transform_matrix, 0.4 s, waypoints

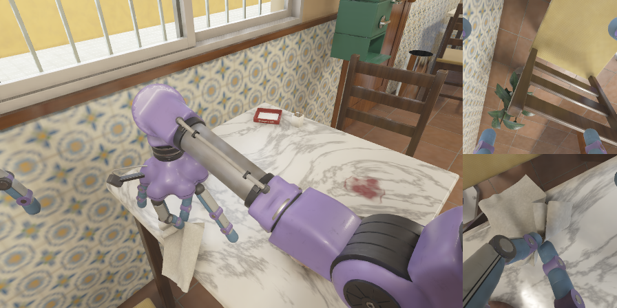R 663 -246 831, 0 0 -100, 26 -97 0, 0, tips 0 -10 181, 116 0 177, 2 7 182, -128 0 172. L 799 75 998, 6 5 -100, -47 -88 -7, 195, tips 0 110 179, 110 0 179, 0 -110 179, -110 0 179. Camera 269 5 1326, 56 -60 -58, -75 -67 -3
right matrix: 0.965 0.262 -0.004 0.663 0.262 -0.965 -0.001 -0.246 -0.004 0.000 -1.000 0.831; gripper: 0.000; thumb: 0.000 -0.010 0.181; index: 0.116 0.000 0.177; middle: 0.002 0.007 0.182; ring: -0.128 0.000 0.172
left matrix: 0.883 -0.467 0.056 0.799 -0.469 -0.882 0.050 0.075 0.026 -0.071 -0.997 0.998; gripper: 0.195; thumb: 0.000 0.110 0.179; index: 0.110 0.000 0.179; middle: 0.000 -0.110 0.179; ring: -0.110 0.000 0.179

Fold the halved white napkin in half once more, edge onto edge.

right matrix: 0.983 0.183 -0.003 0.675 0.183 -0.983 -0.001 -0.321 -0.003 0.000 -1.000 0.813; thumb: 0.000 0.019 0.161; index: 0.116 0.000 0.176; middle: 0.000 -0.033 0.152
left matrix: 0.883 -0.467 0.055 0.798 -0.469 -0.882 0.051 0.074 0.025 -0.071 -0.997 0.998
